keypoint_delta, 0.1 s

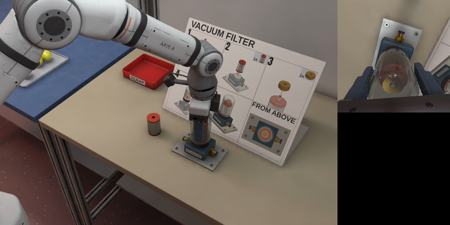R 66 702 715, 0 100 -1, 23 1 97, 65. Base. Camera 799, -2 67 74, 100 3 0

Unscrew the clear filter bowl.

R500500500496500501504500499 B500500500
